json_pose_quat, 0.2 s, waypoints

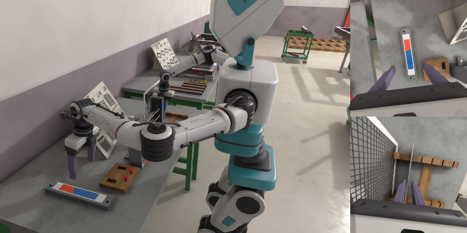R 531 -324 58, 8 0 -100, -100 1 -8, 19. L 581 399 173, 20 0 -98, 0 -100 0, 95. Base. Camera 47 966 772, 26 -84 -47, -95 -30 2
{"right": {"position": [0.531, -0.324, 0.058], "rotation": [0.029, -0.704, 0.709, -0.028], "gripper": 0.019}, "left": {"position": [0.581, 0.399, 0.173], "rotation": [0.002, -0.995, 0.001, -0.100], "gripper": 0.095}, "base": [0.000, 0.000, 0.000]}

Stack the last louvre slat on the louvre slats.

{"right": {"position": [0.531, -0.324, 0.051], "rotation": [0.031, -0.703, 0.709, -0.031]}, "left": {"rotation": [0.002, -0.995, 0.001, -0.099]}}
